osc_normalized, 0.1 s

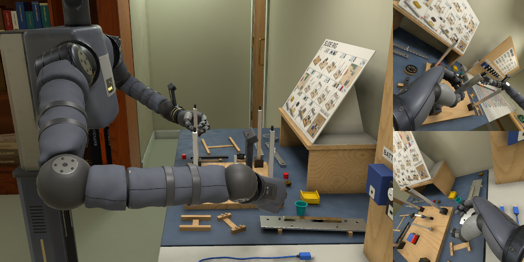R 520 -273 943, -16 87 -47, 97 4 -24, 36, tips 15 22 124, 24 72 125, 6 73 125, -10 40 66, -21 39 60. L 374 114 980, -1 -99 -16, -100 1 1, 8, tips 15 -35 124, 24 -57 125, 6 -58 125, -10 -43 56, -22 -42 51. Base. Camera 362 -1112 1362, 1 95 -30, 100 -2 -2

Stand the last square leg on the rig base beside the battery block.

[0.000, 0.000, 0.000, 0.000, 0.000, 0.000, 0.26, 0.000, 0.000, 0.000, 0.000, 0.000, 0.000, 0.000, 0.000, 0.000, 0.000, 0.000, 0.000, 0.000, 0.000, 0.000, -0.002, -0.002, -0.011, 0.000, 0.000, 0.000, 1.00, 0.000, 0.000, 0.000, 0.000, 0.000, 0.000, 0.000, 0.000, 0.000, 0.000, 0.000, 0.000, 0.000, 0.000, 0.000, 0.000, 0.000, 0.000]
